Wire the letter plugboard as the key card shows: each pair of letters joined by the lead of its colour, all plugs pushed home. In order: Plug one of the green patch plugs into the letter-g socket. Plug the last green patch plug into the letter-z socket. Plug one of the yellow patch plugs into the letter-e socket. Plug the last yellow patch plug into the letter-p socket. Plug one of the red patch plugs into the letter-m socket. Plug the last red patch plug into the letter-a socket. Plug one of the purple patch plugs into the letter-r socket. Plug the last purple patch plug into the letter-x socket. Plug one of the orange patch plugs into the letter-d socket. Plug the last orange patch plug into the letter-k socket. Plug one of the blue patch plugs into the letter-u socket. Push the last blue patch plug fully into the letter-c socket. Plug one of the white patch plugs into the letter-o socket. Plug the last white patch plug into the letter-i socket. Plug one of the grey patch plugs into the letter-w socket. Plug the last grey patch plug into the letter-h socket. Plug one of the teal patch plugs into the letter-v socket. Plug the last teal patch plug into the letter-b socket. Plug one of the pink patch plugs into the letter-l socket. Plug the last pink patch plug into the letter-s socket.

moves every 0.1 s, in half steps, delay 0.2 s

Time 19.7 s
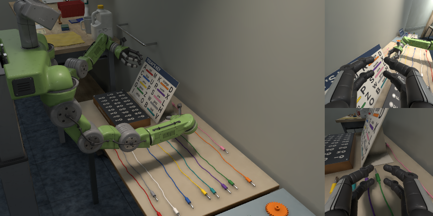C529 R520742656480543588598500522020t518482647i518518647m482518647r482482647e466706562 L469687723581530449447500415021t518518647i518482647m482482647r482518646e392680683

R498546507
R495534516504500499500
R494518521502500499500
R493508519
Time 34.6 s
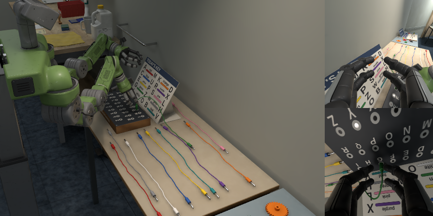C529 R467727686535594505490498600021t518482647i518518647m482520647r482481647e428685608 L470687723581530449447500415021t518518647i518482647m482482647r482518646e392680683

R565478427499548530500m500499500 L545506444501508504500
R571486425501548531500 L557504429504514505500
R572494423505548530500 L567506420506520506500
R575498419507548529500 L571502414506524506500
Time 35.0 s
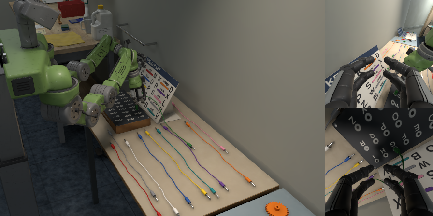C529 R479723673516599498520499598021t518482647i518519647m482519647r482482647e441679604 L478688712577533445442500418021t518518647i518482647m482482647r482518646e397683678

R576502417508548527500 L570502411507526508500
R576504417510548524500 L570504409509528508500
R576504417514548523500e556512438 L568506409509528508500
R576506415515548520500e551518437 L566510410509526508500
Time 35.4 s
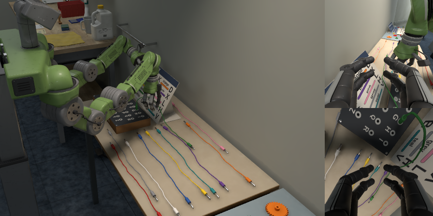C529 R495723656497600503554499584021t518482647i518519647m482518647r482482647e454679592 L494690694563540434428500431021t518518647i518482647m482482647r482518646e408679674

R574506416516548518500e545520435 L565514408508524506500
R574506416515548514500 L563518409508522506500
R571506414514550512500 L561524407508518504500
R570504415516550510500 L557528408507512502500
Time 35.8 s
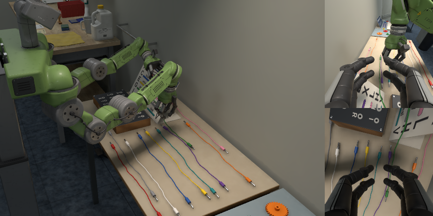C529 R511725639487598518580499560021t518482647i518519647m482518647r482482647e463683577 L508694674547547425416499446021t518518647i518482647m482482647r482518646e421675669

R569502413514550506500 L554538412504506501500
R566498412512550505500 L552546412
R563494413509552503500e509504470 L546554414499494498500e517556455
R556486417504552501500e509516455 L541562418497488497500e504542473
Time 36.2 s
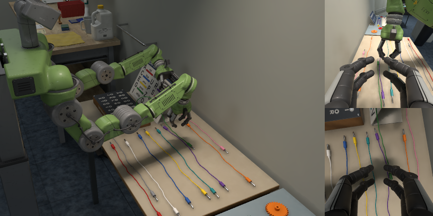C529 R526725621492594533597500525021t518482647i518519647m482518647r482482647e467687563 L520702655541550424412500452021t518518647i518482647m482482647r482518646e430679660

R538478427497548499500 L535572424494482495500
R522472443493540498500 L530578430494474494500
R506472460492526501500 L522588436491470492500
R494474475492512501500 L517592446491468490500
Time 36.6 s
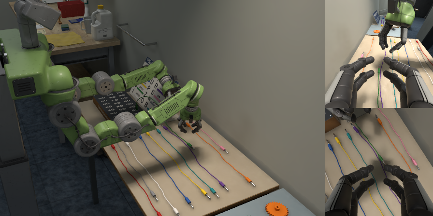C529 R536721605504594534599500490021t518482647i518519647m482518647r482482647e467688555 L529717638551546428418500442021t518518647i518482647m482482647r482518646e427691649

R492486488 L510588459491470490500
R495494497498502501500 L506576473493474492500
R498498501 L502558487496482495500
L498540494
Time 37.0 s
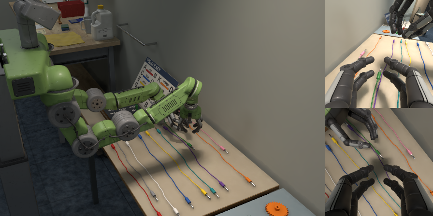C529 R536718602505595530599500484021t518482647i518519647m482518647r482482647e466686555 L533735628567539437431500427021t518518647i518482647m482482647r482518646e419707640

L496520499499496498500
Le500526500
hold
L498496501
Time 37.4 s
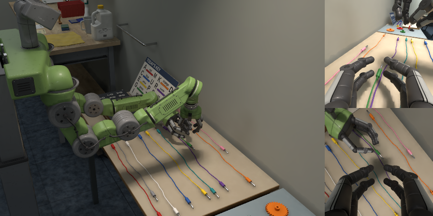C529 R536718602505595530599500484021t518482647i518519647m482518647r482482647e466686555 L533741628570538439434500424021t518518647i518482647m482482647r482518646e417710639

hold
hold
R496500501 L498498501
R497500503 L497498503
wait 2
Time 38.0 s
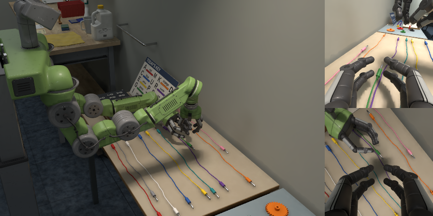C529 R536718602505595530599500484021t518482647i518519647m482518647r482482647e466686555 L533741628570538440435500424021t518518647i518482647m482482647r482518646e417711639

hold
L508500487
L519504475500502500500
L525508467
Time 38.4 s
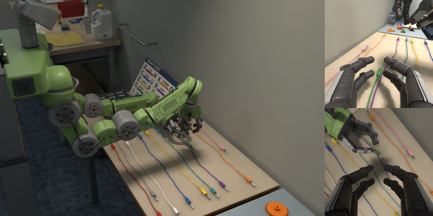C529 R536718602505595530599500484021t518482647i518519647m482518647r482482647e466686555 L533741628570538440435500424021t518518647i518482647m482482647r482518646e417710639

L528510464500502500500
L528516464
L525518467499502498500
L521522468
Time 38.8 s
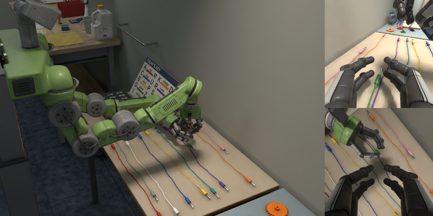C529 R536718602505595530599500484021t518482647i518519647m482518647r482482647e466686555 L540743621569538438433500426021t518518647i518482647m482482647r482518646e424708637

L519526473500500500500
L513526481
L506522492500500500500
Re503498501 L499516498e511506501
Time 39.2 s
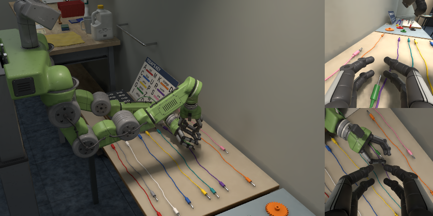C529 R536718602505595530599500484021t518482647i518519647m482518647r482482647e466686555 L545749614568537437432500426021t518518647i518482647m482482647r482518646e429706635

L495508504
L482504516
L470502532
L467502536
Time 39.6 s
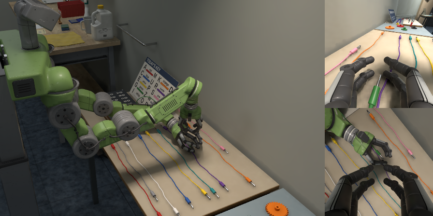C529 R536718602505595530599500484021t518482647i518519647m482518647r482482647e466686555 L545752614568537437432500426021t518518647i518482647m482482647r482518646e429708636

L470502532
L472502530
L473502527
L476502522
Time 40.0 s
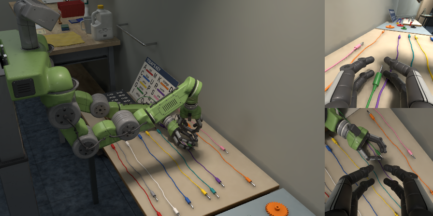C529 R536718602505595530599500484021t518482647i518519647m482518647r482482647e466686555 L539752621569537437433500426021t518518647i518482647m482482647r482519646e424711638

L480502517
L490502514
L500504513
Lr500499500
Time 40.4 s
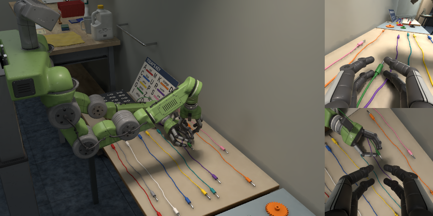C529 R536718602505595530599500484021t518482647i518519647m482518647r482482647e466686555 L536752626569537437433500426021t518518647i518482647m482482647r482519647e421712640

Lm500499500
Lr500497500
Lr500496500
Lt500497500i500503500m500502500r500495499
Lt500495500i500505500m500505500r500493499
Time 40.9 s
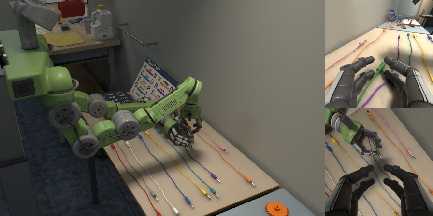C529 R536718602505595530599500484021t518482647i518519647m482518647r482482647e466686555 L536752627569537437433500426021t518518647i518482647m482482646r482521647e422711640

Lt500495500i500505500
Lt500495500i500506500m500505500r500493499
Lt500495500i500506500m500505500r500492499
Lt500495500i500506500m500505500
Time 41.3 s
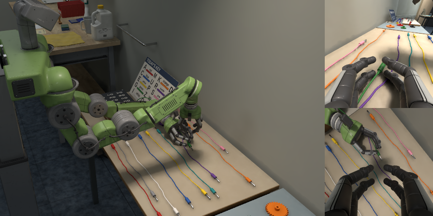C529 R536718602505595530599500484021t518482647i518519647m482518647r482482647e466686555 L536752627568537437432500426010t518513647i518487647m482486647r482519648e423711640

Lt500495500i500506500m500505500r500492499
Lt500495500i500506500m500505500r500492499
Lt500495500i500506500m500506500r500491499
Lt500494499i500507499m500506499r500491498
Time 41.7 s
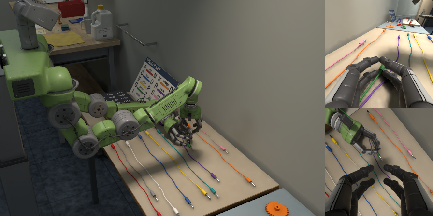C529 R536718602505595530599500484021t518482647i518519647m482518647r482482647e466686555 L536752627568537437432500426000t518507647i518493647m482492647r482517648e423711640

Lt500494499m500506499r500490498
Lt500496499i500505498m500504499r500494498
Lt500493497i500512495m500507497r500488496
Lt500487493i500520490m500515492r500480491
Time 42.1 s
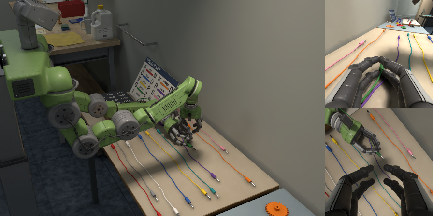C529 R536718602505595530599500484021t518482647i518519647m482518647r482482647e466686555 L536752627568537437432500426000t518505648i518493649m482495647r482515649e423711640

Lt500482490i500527485m500522487r500473487
Li500527485r500473487
Lm500521488r500473487
hold
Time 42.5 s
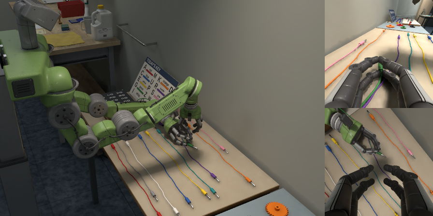C529 R536718602505595530599500484021t518482647i518519647m482518647r482482647e466686555 L536752627568537437432500426000t518504647i518494649m482497646r482514648e423711640

hold
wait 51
L496502501
L496492501
L497478503503500503500
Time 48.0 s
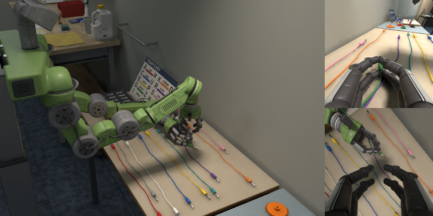C529 R536718602505595530599500484021t518482647i518519647m482518647r482482647e466686555 L536752627568537437432500426000t518504647i518494649m482497646r482514648e422711640

L499456509512504511500
L497438516519506521500
L493436523528510529500
L488446527536514535500
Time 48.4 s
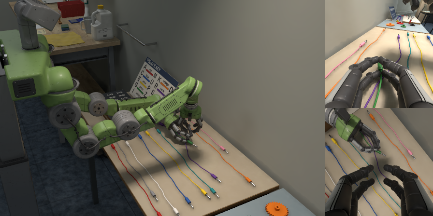C529 R536718602505595530599500484021t518482647i518519647m482518647r482482647e466686555 L536745629564547439431500428000t518504647i518494649m482497646r482514648e423707641

L484456530541516537500
L481462531541518537500
L472468532541522535500
L465470530542524533500
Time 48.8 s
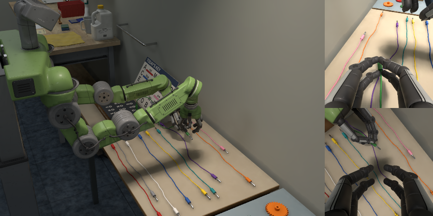C529 R536718602505595530599500484021t518482647i518519647m482518647r482482647e466686555 L532736636542576451423500436000t518504647i518494649m482497646r482514648e433691642

R496498499 L458476526543526528500
L453476525544528526500
L447478525543532524500
L441478527542534520500
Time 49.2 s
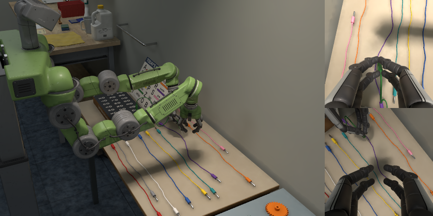C529 R536718602505595530599500484021t518482647i518519647m482518647r482482647e466686555 L524732643516595472413501451000t518504647i518494649m482497646r482514648e439678640

L433480526541538518500
L426478526540540514500
L419480524537542511500
L413480523536544507500
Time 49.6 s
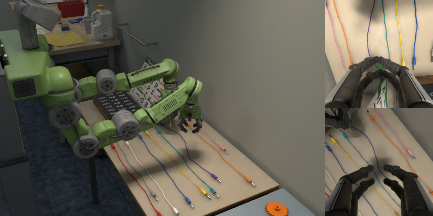C529 R536718602505595530599500484021t518482647i518519647m482518647r482482647e466686555 L510727650502600500403502476000t518504647i518494649m482497646r482514648e434678634

L409480523533546504500
L402480523528548504500
L398480522526552502500
L395478521523552499500
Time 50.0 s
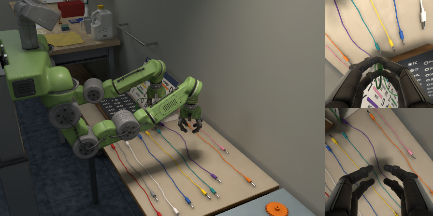C529 R536718602505595530599500484021t518482647i518519647m482518647r482482647e466686555 L492723655504597524400502510000t518504647i518494649m482497646r482513648e417689629

L391480520516554499500
L387480521512556498500
L387484519508554499500
L388488517504554501500
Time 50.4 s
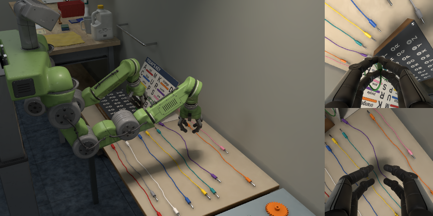C529 R536718602505595530599500484021t518482647i518519647m482518647r482482647e466686555 L469718660520593532412502548000t518504647i518494649m482497646r482513648e393701626

L401498513501550504500
L418508507499542504500
L449520504497526505500
L473524500497514505500
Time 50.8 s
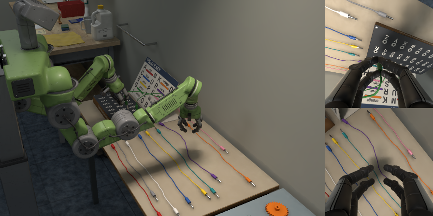C529 R535718602505595530599500484021t518482647i518519647m482518647r482482647e466686555 L449716663530592525435501576000t518504647i518494649m482497646r482513648e375707623

L487518500
hold
hold
hold
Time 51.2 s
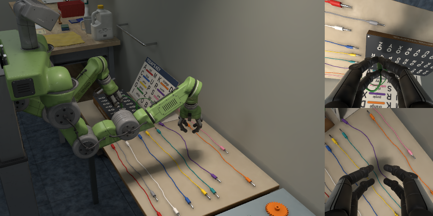C529 R536718602505595530599500484021t518482647i518519647m482518647r482482647e466686555 L445720663530593522440501580000t518504647i518494649m482497646r482513648e372709622

hold
hold
L499500498
hold
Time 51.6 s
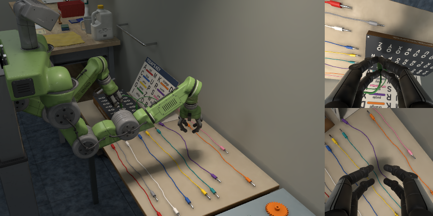C529 R536718602505595530599500484021t518482647i518519647m482518647r482482647e466686555 L445720663530593522440500580000t518504647i518494649m482497646r482513648e372709622

L497500499
hold
hold
hold
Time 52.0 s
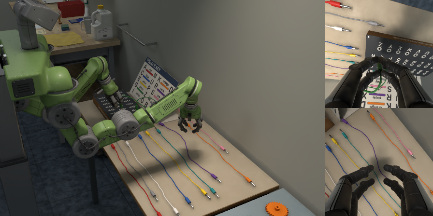C529 R536718602505595530599500484021t518482647i518519647m482518647r482482647e466686555 L445720663530593522439500580000t518504647i518494649m482497646r482513648e372709622

hold
hold
hold
Lt500505499i500497500m500517491r500479491
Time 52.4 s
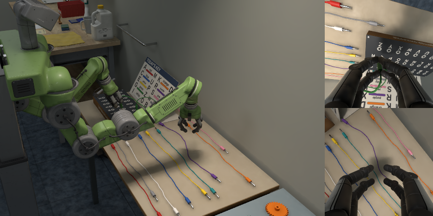C529 R536718602505595530599500484021t518482647i518519647m482518647r482482647e466686555 L445720663530593522439500580000t518504647i518494649m482497646r482513648e372709622

Li500496500m500516492r500483493
Lt500505499
Lt500507500i500496500
Li500496500
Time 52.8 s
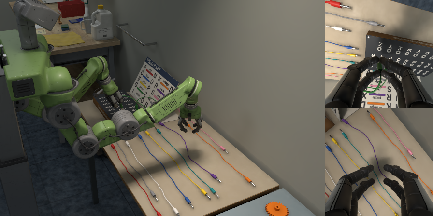C529 R536718602505595530599500484021t518482647i518519647m482518647r482482647e466686555 L445720663530593522439500580002t518509646i518491648m482497646r482513648e372709622

Li500496500
hold
hold
hold
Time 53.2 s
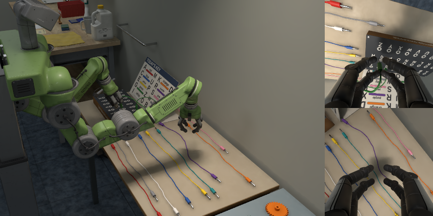C529 R536718602505595530599500484021t518482647i518519647m482518647r482482647e466686555 L445720663530593522439500580012t518515646i518487648m482497646r482513648e372709622

hold
L499508496500500506500
L500518494500500513500
L500520494500500515500
L500518494501500516500
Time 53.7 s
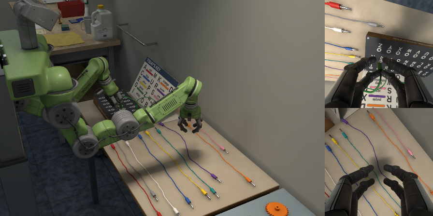C529 R536718602505595530599500484021t518482647i518519647m482518647r482482647e466686555 L445722663525594522439498580012t518515646i518486648m482497646r482513648e372708622

L500518494501500516500
L500516494500500515500
L498516494
L497514497501500502500
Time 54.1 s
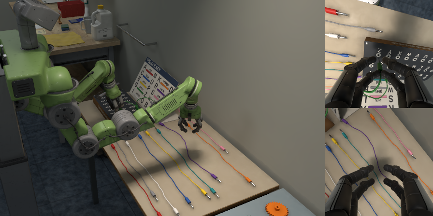C529 R536718602505595530599500484021t518482647i518519647m482518647r482482647e466686555 L445727661513597522440490580013t518515646i518486648m482497646r482513648e375706623

L496514499
L498512501
L500512500
L499512498
